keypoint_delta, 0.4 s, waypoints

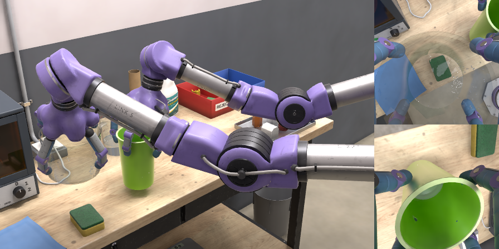R -160 651 1192, -28 95 -14, -92 -22 33, 106, tips 0 -65 178, 61 0 178, 0 61 178, -63 -1 179. L -291 539 992, -15 86 49, 54 -34 77, 147, tips 0 80 178, 74 -5 178, 2 -86 179, -83 -1 179. Camera 1709, -1 44 90, 100 1 0

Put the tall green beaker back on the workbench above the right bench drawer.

R545475588466497497522504542t500523495i469498492m500469492r532501491 L507508512491505489507495511t500477500i469504496m490543495r541492494
